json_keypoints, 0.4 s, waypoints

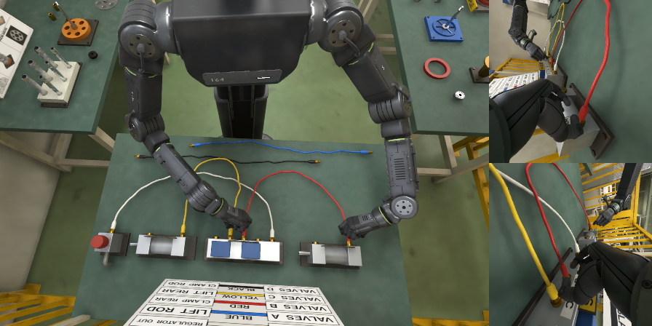R 461 -35 71, 55 1 -83, -1 100 1, 11, tips 16 23 90, 14 57 92, 5 37 58, -8 35 51, -18 34 47. L 507 338 71, 57 -12 -81, 21 98 0, 11, tips 16 -23 90, 14 -56 91, 5 -36 59, -8 -34 51, -18 -33 46. Base. Camera 546 -10 950, -34 1 -94, 5 100 -1
{"right": {"points": [394.4, -36.4, 170.6, 460.9, -50.6, 70.5, 460.6, -19.4, 70.7], "thumb": [15.8, 23.4, 90.0], "index": [14.4, 57.1, 91.8], "middle": [5.5, 37.4, 57.7], "ring": [-8.1, 34.5, 51.2], "little": [-18.2, 33.6, 46.6]}, "left": {"points": [438.4, 352.6, 168.3, 509.9, 352.9, 70.6, 503.3, 322.5, 70.7], "thumb": [15.9, -22.6, 90.0], "index": [14.4, -56.3, 91.5], "middle": [5.5, -36.2, 58.6], "ring": [-8.2, -34.5, 50.7], "little": [-18.1, -33.4, 45.9]}, "base": [0.0, 0.0, 0.000]}

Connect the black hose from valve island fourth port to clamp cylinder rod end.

{"right": {"points": [323.7, -120.5, 215.6, 369.9, -149.3, 107.5, 383.0, -120.5, 110.1], "thumb": [15.2, 22.8, 90.3], "index": [14.4, 56.1, 91.8], "middle": [5.5, 36.8, 61.7], "ring": [-8.1, 34.4, 53.9], "little": [-18.0, 33.5, 49.1]}, "left": {"points": [372.3, 318.8, 213.2, 426.4, 336.8, 106.5, 433.7, 307.3, 109.6], "thumb": [15.0, -23.2, 90.2], "index": [14.7, -56.0, 91.3], "middle": [5.5, -36.4, 61.5], "ring": [-8.1, -34.2, 54.6], "little": [-18.0, -33.2, 48.3]}, "base": [0.1, 0.0, 0.000]}
